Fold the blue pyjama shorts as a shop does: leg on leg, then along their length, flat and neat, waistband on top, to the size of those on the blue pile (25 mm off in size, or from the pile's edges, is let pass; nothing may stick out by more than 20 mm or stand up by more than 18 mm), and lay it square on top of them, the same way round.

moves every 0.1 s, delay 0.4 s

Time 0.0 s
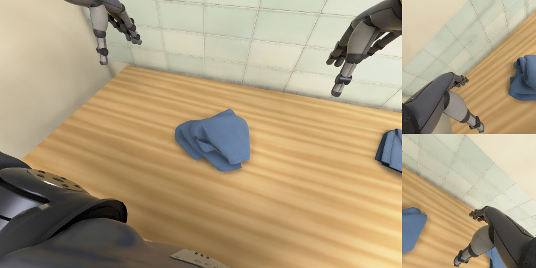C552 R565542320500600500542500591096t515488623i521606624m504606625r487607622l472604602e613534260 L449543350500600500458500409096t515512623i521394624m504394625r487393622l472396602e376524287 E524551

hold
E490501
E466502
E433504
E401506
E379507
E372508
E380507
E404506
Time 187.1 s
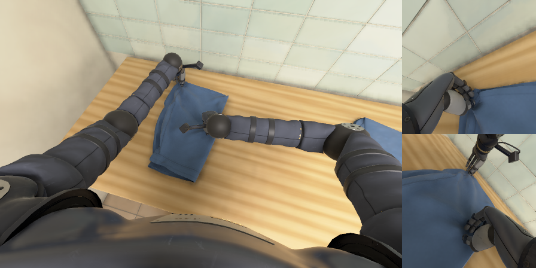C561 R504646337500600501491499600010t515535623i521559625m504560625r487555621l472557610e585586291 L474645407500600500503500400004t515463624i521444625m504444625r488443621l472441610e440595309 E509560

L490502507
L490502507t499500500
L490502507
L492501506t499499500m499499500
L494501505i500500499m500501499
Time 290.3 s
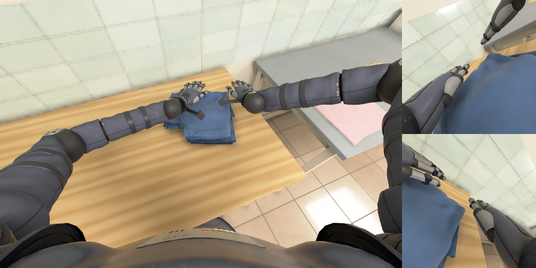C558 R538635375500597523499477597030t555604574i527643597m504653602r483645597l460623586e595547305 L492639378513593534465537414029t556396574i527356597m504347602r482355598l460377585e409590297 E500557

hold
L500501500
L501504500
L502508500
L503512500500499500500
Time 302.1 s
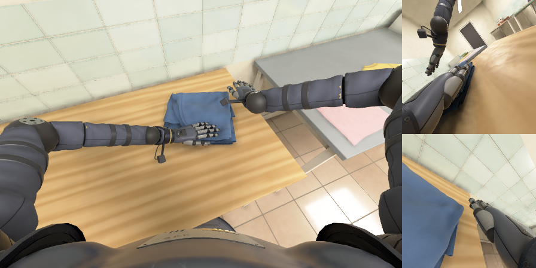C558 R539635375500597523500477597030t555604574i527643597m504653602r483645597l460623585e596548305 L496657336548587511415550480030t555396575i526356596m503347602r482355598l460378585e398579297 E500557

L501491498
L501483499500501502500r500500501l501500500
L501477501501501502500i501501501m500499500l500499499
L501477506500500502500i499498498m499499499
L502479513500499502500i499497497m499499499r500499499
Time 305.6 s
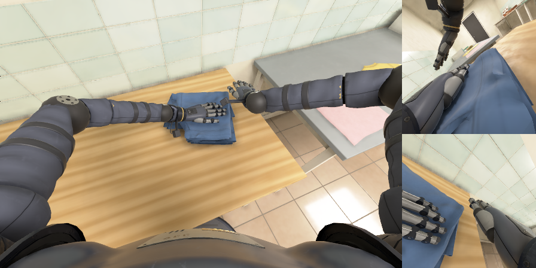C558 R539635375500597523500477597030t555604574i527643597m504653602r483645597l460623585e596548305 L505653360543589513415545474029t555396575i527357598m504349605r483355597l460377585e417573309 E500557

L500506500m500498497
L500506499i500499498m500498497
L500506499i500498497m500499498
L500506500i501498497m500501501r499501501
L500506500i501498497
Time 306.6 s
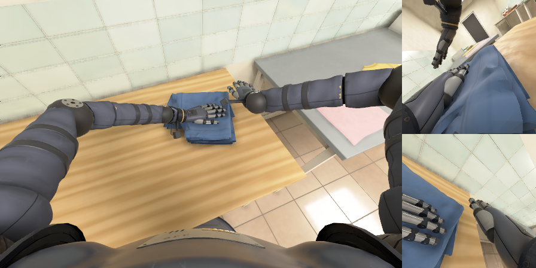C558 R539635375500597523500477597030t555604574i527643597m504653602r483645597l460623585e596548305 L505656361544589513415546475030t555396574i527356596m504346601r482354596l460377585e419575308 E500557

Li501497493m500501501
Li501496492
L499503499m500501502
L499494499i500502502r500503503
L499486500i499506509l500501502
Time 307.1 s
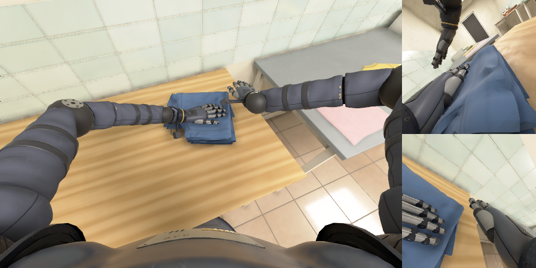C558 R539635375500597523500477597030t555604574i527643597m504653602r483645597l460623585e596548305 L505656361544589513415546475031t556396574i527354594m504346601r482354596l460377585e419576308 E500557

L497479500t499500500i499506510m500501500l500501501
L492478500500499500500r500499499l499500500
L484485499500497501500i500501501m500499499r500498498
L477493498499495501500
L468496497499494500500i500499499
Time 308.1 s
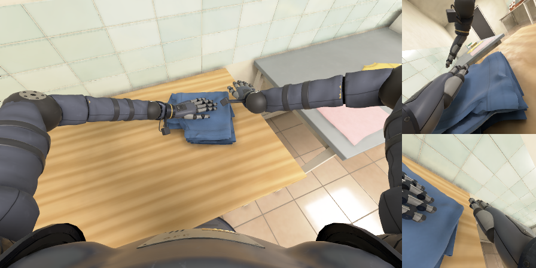C558 R539635375500597523500477597030t555604574i527643597m504653602r483645597l460623585e596548304 L492646360541590516417544467030t555396574i527356596m504346602r482355598l460377585e405567305 E500557

L482511497500496500500
L489518499500496500500m500497497
L494521499500497500500
L498518500500498500500m500497496
L499510500m500498497
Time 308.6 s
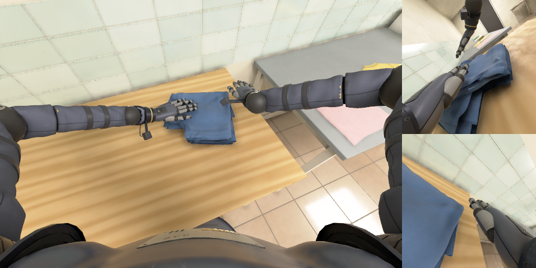C558 R539635375500597523500477597030t555604574i527643597m504653602r483645597l460623585e596548305 L474645358538590520420543458028t555396574i527356597m504349605r482355598l460377585e390566296 E500557

Lm500500499
Lm500501501l501501501
hold
L500502500i499501501
L500503499
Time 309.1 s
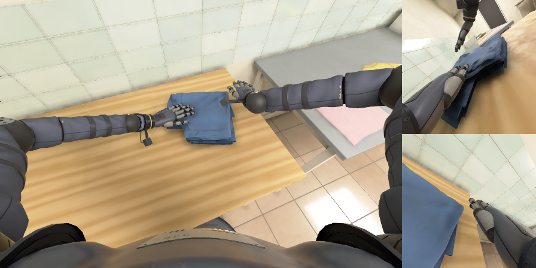C558 R539635375500597523500477597030t555604574i527643597m504653602r483645597l460623585e596548305 L471654358538590522422544454030t555396574i527356596m504345600r482355597l460376584e389574293 E500557

L500504499m500501501
L499505499t501500501i500501501m500501502l500502502
R500500500 Lm500502502
L499504500r500501501
L499505500t501501500
L499506499t501500500i500502502
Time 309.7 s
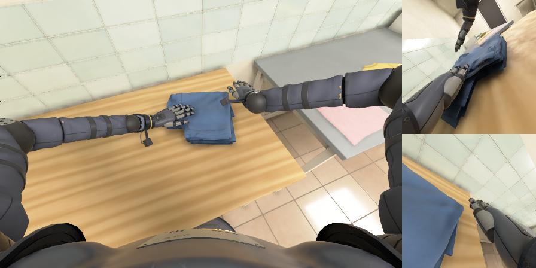C558 R539635375500597523500477597030t555604574i527643597m504653602r483645597l460623585e596548305 L471654358538590522422544454030t555396574i526356596m504346601r482355597l460376584e390574293 E500557

L499506499
L499506499t500500501m501502503l499502503
L499507499r500501502
Lm501503503
hold
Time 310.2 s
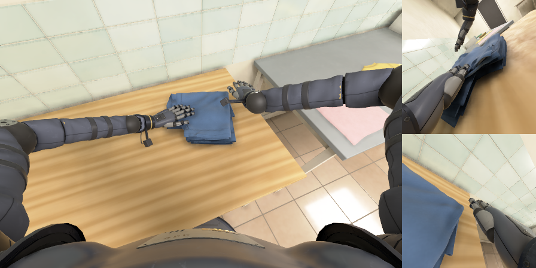C558 R539635375500597523500477597030t555604574i527643597m504653602r483645597l460623585e596548305 L471655358538590523423544455030t556396574i527356596m504346601r482355597l460377584e390575293 E500557

Lt501501500
Li500503503m500503503r500501501
L499503499t500500501m500503504l500503503
L498496499498500502500t500500501i500503503
L498489499i500502503r500502502
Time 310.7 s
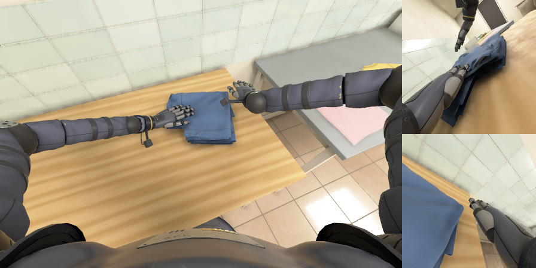C558 R539635375500597523500477597030t555604574i527643597m504653602r483645597l460623585e596548305 L471655358539589523423545455030t556396574i527356596m504346601r482354597l460377585e390576292 E500557

L497481499498500502500r500502501
L495477499498498502500t501500500i500499500m500501500r500500499
L492479497498495502500i500498498m500498498r500499499l500499498
L486483494497492503500t499500500l500498498
L479486493497490503500t498499500m500498498l500498498
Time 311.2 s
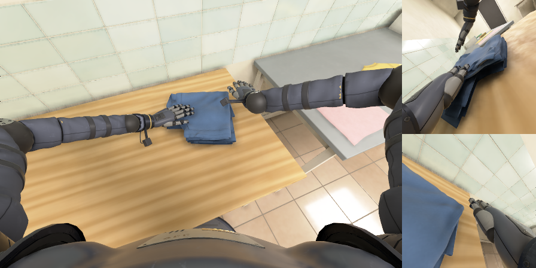C558 R539635375500597523500477597030t555604574i527643597m504653602r483645597l460623585e596548304 L471653357538590522422544455028t556396575i527358598m505348604r482355598l460379587e389573292 E500557

L474489491498490503500t499499500
L471491489498491503500
L471493489497491504500
L474496489497492504500
L476498488497493503500
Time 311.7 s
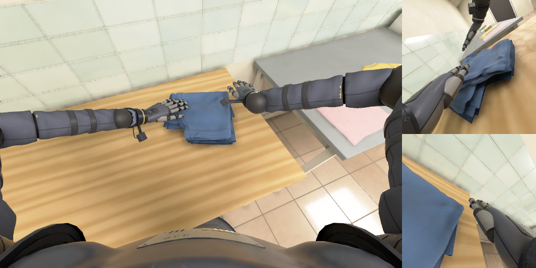C558 R539635375500597523500477597030t555604574i527643597m504653602r483645597l460623585e596548305 L465643356532592522425539446030t556396575i527357597m505347602r482355598l460378586e381564288 E500557

L476499487496494503500
L479499487496495504500
L484499489497496503500
L490500492498497502500
L495500496
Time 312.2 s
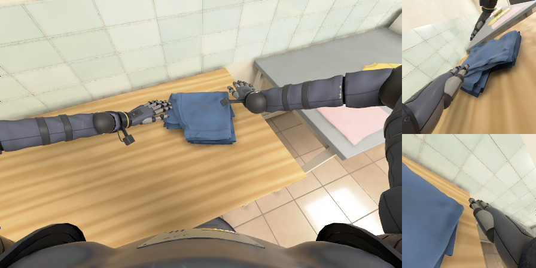C558 R539635375500597523500477597030t555604574i527643597m504653602r483645597l460623585e596548305 L448640349521595522435530431029t555396574i527356597m505347602r482355598l460377585e371560276 E500557

hold
hold
hold
hold
R503500494500500499500 L500500502499502500500
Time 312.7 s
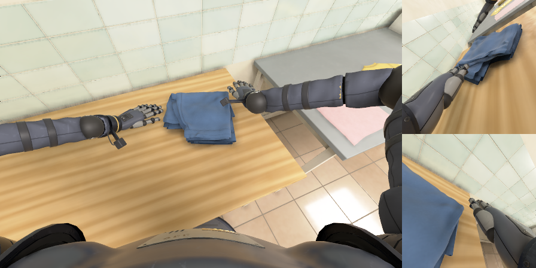C558 R539635375500597523500477597030t555604574i527643597m504653602r483645597l460623585e596548305 L440639344515597519438524425029t555396574i527356597m505347602r482355598l460377585e368556271 E500557

R506501487500501498500e508503495 L500501504499504501500
R509503481500501497500e512509492 L501501505499506501500
R510505478500501496500e513508491 L500501506498508502500
R509506478500501495500e507504495 L499501507498509502500
R506508479500501495500e494488505 L497501507499508502500
R504510481500501495500e476471516 L497503507499508502500e508490511
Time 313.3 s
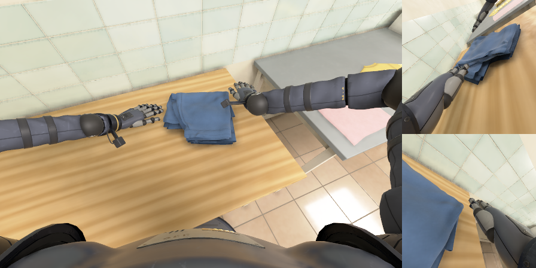C558 R540635373501597523500477597030t555604574i527643597m504653602r483645597l460623585e598549303 L440639345515597518437523426029t555396574i527356597m505347602r482355598l460377585e369554274 E500557

R504509485500501495500e467467519 L497503506498509502500e515488518
R504510488500501494500e472482514 L497507503497510503500e516489519
R504511491500501495500e482498509 L500505503498508502500e512496513
R502512494500501496500 L501506501498507502500e509500510
R500513497500501496500 L501506500498507502500e508502509
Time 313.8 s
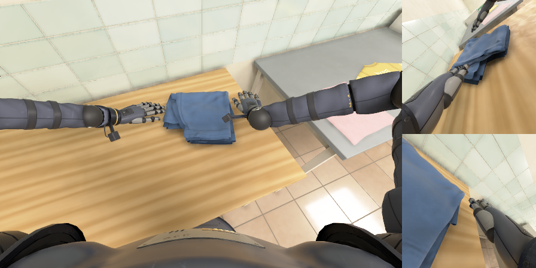C558 R544639361509597523500477597030t555604574i527643597m504653602r483645597l460623585e596545304 L439640348514598514426520436029t555396574i527356597m505347602r482355598l460377585e375543284 E500557

R497516498e487511506 L501511500499504501500
R495517499e486511506 L501515501
R495514500500500499500 L502515500
R496510501 L502510500
R498506500 L501506499
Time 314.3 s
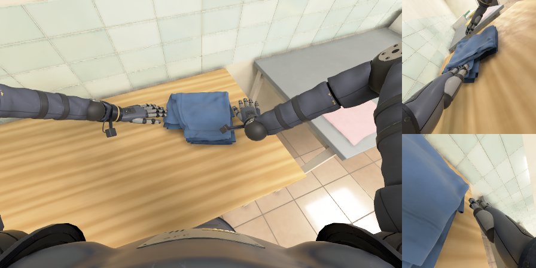C558 R546646356519595524499476597030t555604574i527643597m504653602r483645597l460623585e586543309 L439644349512599507415514449029t555396574i527356597m505347602r482355598l460377585e382541292 E500557

Rt501500500
R500501500499500500500t501500501
Lm500503503
Rt501499501 Lm500503504
Rt501499501
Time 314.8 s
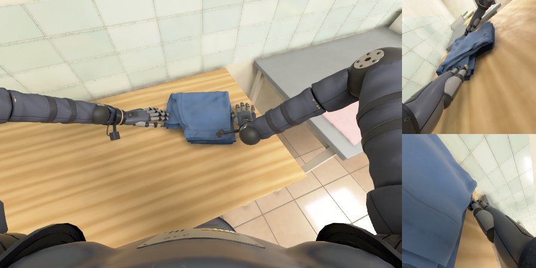C558 R545652356521595524499476597029t555604574i527643597m504653602r483645597l460623585e582547312 L440649350512599507415514450030t555396574i527356597m504345600r482355598l460377585e383547293 E500557

R500500500t500499501 Lm500504505
R499501500
R499502500 L500502500
R500502500 L499503500m500504505
R501502500
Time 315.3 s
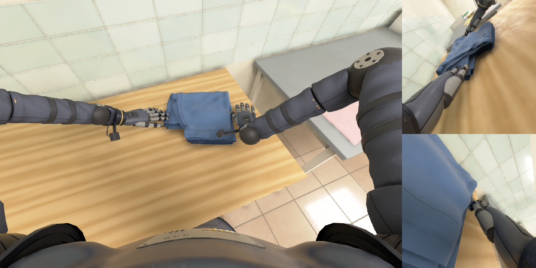C558 R545652356520595523499477597029t556604574i527643597m504653602r483645597l460623585e582547312 L440650350513599507415515450030t555396574i526356597m504345600r482355598l460377585e382547293 E500557

R501502500 Lm501505506
hold
R500502500 L500503500m500506506
Lm500506506
Lm500506506
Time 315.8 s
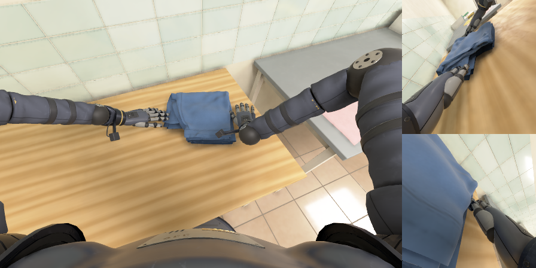C558 R544652356520595523500476597029t555604574i527643597m504653602r483645597l460623585e582548312 L440650350513599508415515450030t555396574i527356597m504345600r482355598l460377585e382547293 E500557

Lm500506506
Rt501499502 L499503499m500507507
R498502500 L501503497
R496502500 L503503496m501507507
R495502499500500500500 L503503495
R495502499t502498501 L504504494m503506507
R495502499t503498501 L505504494m504506507
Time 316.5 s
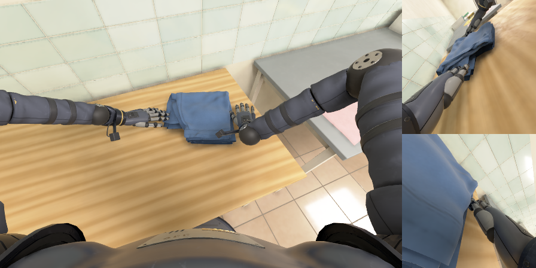C558 R544653356520595523500476597029t555604574i527643597m504653602r483645597l460623585e582548312 L440650350513599508415515450030t555396574i527356597m504346600r482355598l460377585e382548292 E500557

R494502500 L505504493m505506508
R494502500t505498501 L505504494
R494503500 L505504494m506507508
R494503500t506497501 L505504494
R494502499499499499500t507496501 L505504494m507507507
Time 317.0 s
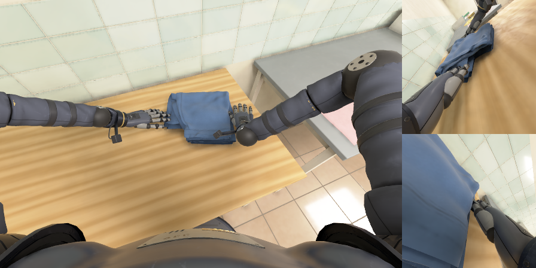C558 R542653356520595524500476597029t553605574i527643597m504653602r483645597l460623585e580549312 L442650348513599508415516449030t555396574i527356597m502346601r482355598l460377585e381548292 E500557

Lm507508507
Rt508496501
Rt508496502 Lm507508508
Rt507496502
hold
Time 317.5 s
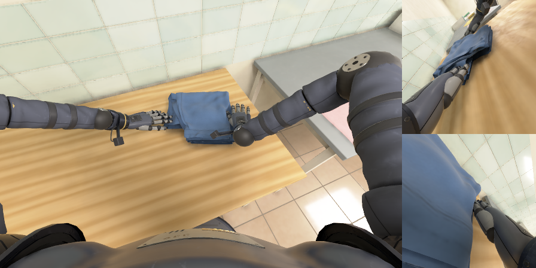C558 R539653356519595524500475597029t553605574i527643597m504653602r483645597l460623585e578550313 L444650346514599508415516449030t555396574i527356597m503346601r482355598l460377585e381548291 E500557

Rt505497502
R499501500t503498502 L500503498
R500498499t502498502e503500499 L500499498m505508509
R502495499499499498500t501498502e510498497 L500494498498502503500
R504491500499498498500t500499501e514500495 L499489499m503507507
R507488502t497501501e517496494 L497486499498501502500m501505505
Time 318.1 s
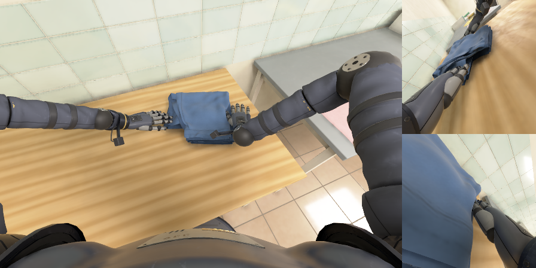C558 R539653356519595524500475597029t554604574i527643597m504653602r483645597l460623585e578550313 L444650346514599508415516449030t555396574i527356597m505346601r482355598l460377585e381548291 E500557

R509488502500499502500t498502499e510487497 L493485499499500502500m499502501
R509489502500499503500t500502499e504480498 L489486499500499501500m496495495
R510489503499500503500t503500498e504481498 L486487498500498500500m496493493e489493487
R509489502499500503500e507483497 L485489498499498500500m497494494e487496484
R509488503499500503500 L485491498499498500500e488498485
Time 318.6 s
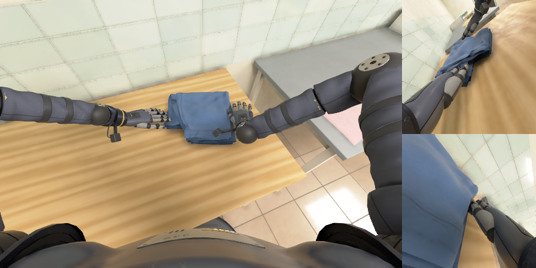C558 R541649356520595523498477597030t553603576i527643597m504653602r483645597l460623585e584549310 L443644345511599506414513450026t555396574i527356597m509354609r482355598l460377585e382542292 E500557

R509488504499499503500t501500500 L486493497500498500500e490498487
R509487504498499504500 L485494497500498500500e491498488
R507486505498499504500e525499486 L484494497500498501500e490500487
R508486506499499504500e541516477 L483495497500498501500
R509486506500499503500e536515478 L485496496500498500500
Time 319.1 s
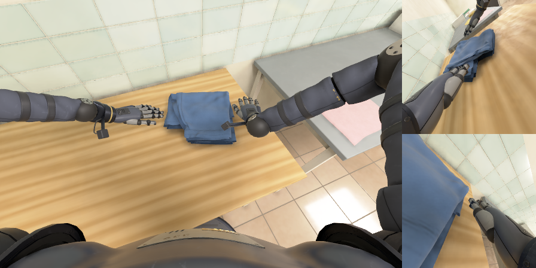C558 R546643358514596522499478598030t556604574i527643597m504653602r483645597l460623585e588539309 L435638344511599506416512447029t555396574i527356597m505347603r482355598l460377585e377538285 E500557

R507488506500499503500e519504487 L489497497
R503492505e508500494 L492500498500499500500
Re504501497
L498501500
R500499500
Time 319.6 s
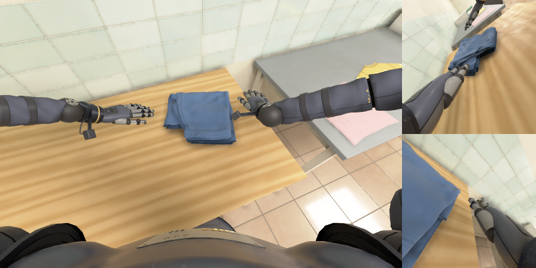C558 R550635361507598520498480598030t556604574i527643597m504653602r483645597l460623585e602541300 L426635342510599507418512444029t555396574i527356597m505347602r482355598l460377585e371538278 E500557

hold
hold
R496500501 L505500497500500499500e497505496
R492501503500501501500e498508502 L511500495501500498500
R489501506501501501500e499514502 L517501492502501497500
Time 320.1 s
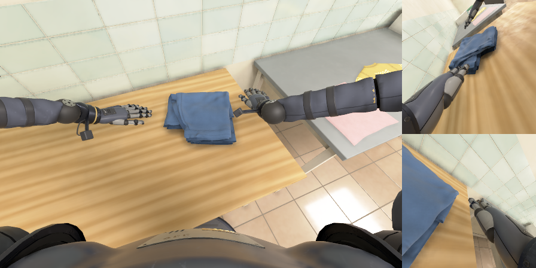C558 R551634361506598520498480598030t556604574i527643597m504653602r483645597l460623585e605541298 L425636342510599507419512443029t555396574i527356597m505347602r482355598l460377585e370538276 E500557

R487501507502501501500e497517502 L522500490503501497500
R485501507502501502500e495515503 L525500489503501496500
R485501507e491512506 L525501489502501496500
R484501507501501501500 L525502490502501496500
R484502506502502502500 L525502491503501496500
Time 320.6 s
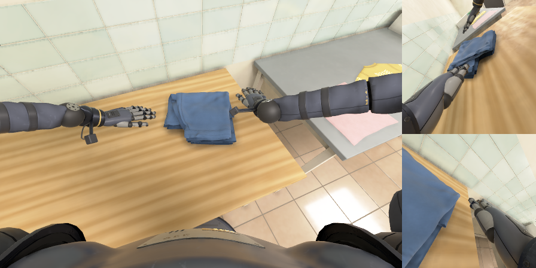C558 R547634363505598521499479598030t556604574i527643597m504653602r483645597l460623585e604545299 L431636339513599509418516444029t555396574i527356597m505347602r482355598l460377585e370540275 E500557

R485503505 L524502492503501496500
R486502506502501501500 L525502493503501496500
R486502506502501501500 L525502493503501496500
R485503505502501502500 L525503494503501496500
R485503506502501501500 L526503495502502496500
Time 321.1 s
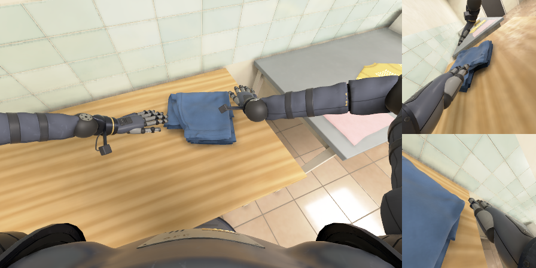C558 R538635367503597523503477597030t556604574i527643597m504653602r483645597l460623585e599550302 L445637334520597513419524447029t555396574i527356597m505347602r482355598l460377585e369545275 E500557

R484504506501502500500 L529503495502502497500
R484504506502502500500 L531504496502502497500
R484505505502502500500 L531506497502503496500
R485506505502502500500 L528507497502503496500
R486506505502502500500 L524508497502502497500
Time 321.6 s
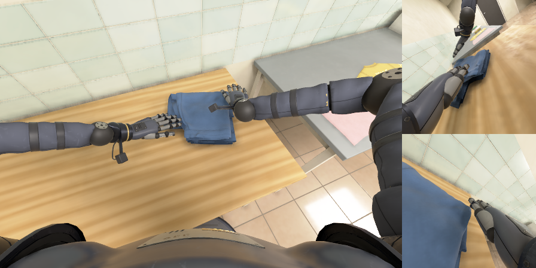C558 R530637371502596527505473596030t556604574i527643597m504653602r483645597l460623585e593554306 L460638331527595517420532450029t555396574i527356597m505347602r482355598l460377585e371554277 E500557

R490508503 L518509498502502497500
R494511501501501500500 L512512499502502497500
R497515500e487503504 L506518500
R498520499501500500500e483498506 L503523500
R499518500e485498505 L501522500
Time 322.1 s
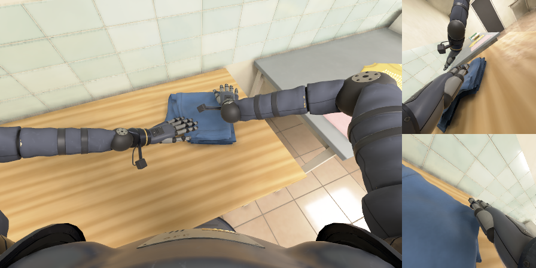C558 R522640374503596529509470595030t556604574i527643597m505653602r483645597l460623585e583559310 L475642329534592519419539455029t555396574i527356597m505347602r482355598l460377585e376565282 E500557

R499514500e487499504 L500517500
R500507500 L500509500
hold
R501500500
hold
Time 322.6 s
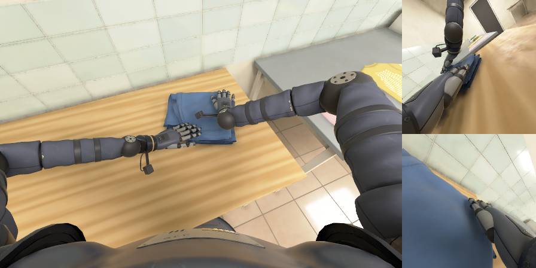C558 R521649374503595531509469595030t556604574i527643597m504653602r483645597l460623585e576560312 L478652329536591519420541457029t555396574i527356597m505347602r482355598l460377585e379578279 E500557

R500501500
R500503500 L500503499
R500505499 L500506499
R500507498 L500507500
R500508498 L499507500
R500507499r500499501 L499507499i500501501
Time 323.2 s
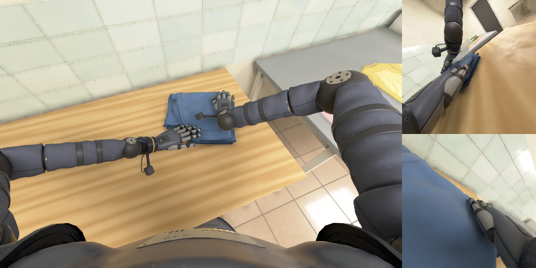C558 R520650374503595531509469595030t556604574i527644597m505653602r483645597l460623585e574560313 L478653329536591520420541457029t555396574i527356597m505347602r482355598l460377585e380580278 E500557

R500507499m499498503 L500508499
R500507498 L500508500i500503503l501501501
R500507498i500498502m499496505 L499508499m500503504
R500508499m499495506r501498502 L499509499i501505505m500504505
R500508499i500497504m499495507 L499509499
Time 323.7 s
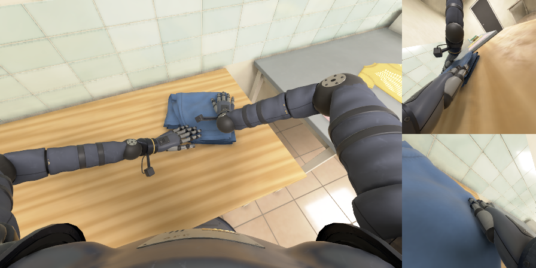C558 R521653374503595532509468594031t556604574i527644596m505655599r482646597l460623585e573562313 L478656329537591520420542457031t555396574i526355595m505345600r482354597l460377585e380583276 E500557

R500509498i500496505m498494508 L499510499i501506507m500506506r500503503
R500510498m498493508 L499511499m500506507r500503504l501502503
Ri500495506m498492509 L499511499i500507508m500507507r500504504
R500510498i500494507r501498502 L499511499i500508509m500507508
R500511498m497491510 L499512499i500508510m499508509r501505505l501503503
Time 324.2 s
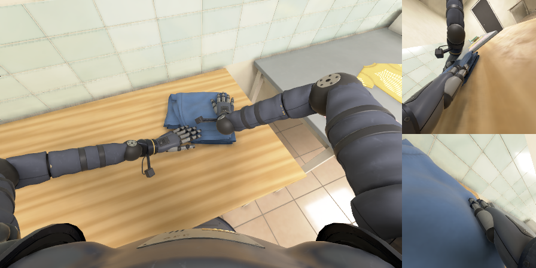C558 R520654374503594533509467594032t556604574i527646594m505657598r482645597l460623585e571562314 L478657330538590521421543457032t555396574i527354593m504344599r482353595l460376584e381586275 E500557

Ri499493508 L498513499i500509510l501503503
Ri499492509m496490511 Li501509511m500508510r501505506
R500511498t500499501m496489512 L499514499i501510511m500509510
Ri499491510m496488512r502498502 Ll500503504
Rm496488513 L499514498i500511511m500510510r500505506
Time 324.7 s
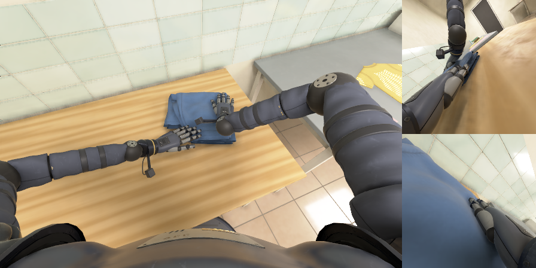C558 R520655374503594534510466593032t556604574i527646594m506657598r482645597l460623585e570562314 L478657330539590522421544458032t555396574i527354593m504344599r482354595l460376584e381587274 E500557

Ri499490510m496487513r502499503 Li500511511m500510510r500505506
Rt500499502i499490511 L498515498
Ri499489511m495486514 Li501511512m500510510r501505506l501503503
Li501512512m500510510
Ri499489511m495486514r501499500 Lm500510511
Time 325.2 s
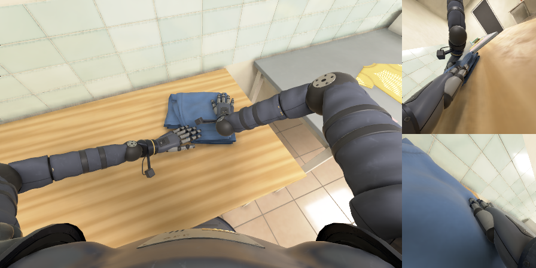C558 R521655374503594535510465593032t555604574i527646594m506656599r482644597l460623585e570562315 L478657331540589523421546458031t555396574i527355595m504345600r482354596l460377585e381589273 E500557

R500511498m495486514r501500500 L498515498m500510511r501506505
Ri499489511m494485514r501499500 Li501513512
L498515498m500511510
Rt501500500i499488512m494485514 Li501513512m500511510l500502502
Rm494485514r502500500 L498515498
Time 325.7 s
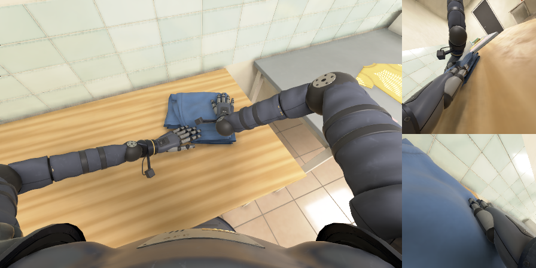C558 R520654375503594535510465593031t555604575i527644595m506655600r482644598l460623585e570562315 L478657331540589523422546458030t555396574i527355595m504346601r482355597l460378586e381589273 E500557

Li501513512
L497515498r500504505
Rt501500500i500488512m494484515 Li501513512m500510510
Rr501501500 Li501513513r500503505l500501501
Rt501500500
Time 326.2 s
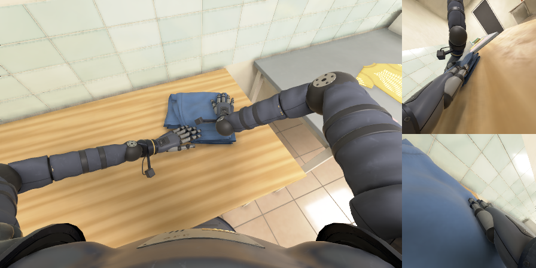C558 R520654375503594535510465593031t556604575i527644596m505654601r482644598l460623585e570561315 L478657331540589523422546458029t555396574i527356596m504347602r483356598l460378586e381588273 E500557

Rt499500500 Lr500504504
Rt501500500m493484515r501501499e493496502
R500510498r501502498 L498513498
R500504498493500500500t499500500 L498507498495500506500r500505504l501500500
R500496497492500500500t500499500r501501498 L498498498494500507500m500508509
R501488497492500501500t499500500e513487499 L497489498494500507500r500500499
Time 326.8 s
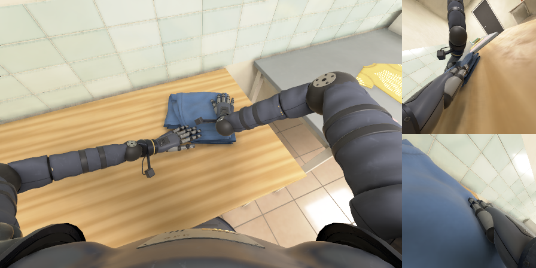C558 R520654375503594535510465593030t557604574i527644596m505654601r482645597l460623585e570561315 L478656331540589523422546458029t555396574i527357597m504347602r483356599l460378586e381588273 E500557

R502482497492500501500i502494506m497490508r499501498e517488498 L495485499495500506500i501508507m500505505r500498496l500499499
R503483497494499500500i502498502m498494504r499501498e514488498 L493488499i500504503m500502502r500496493l499499499
R504486498496499500500i501500500m500497502r499501498e509487499 L489493500498501503500i499499499r500495493
R507488498497499501500i500508492m502501499r500501498 L483496501i499493494m500495495r500496495
R511491499498499500500i500509491m503506495 L477497502499500500500i499492493m500493492
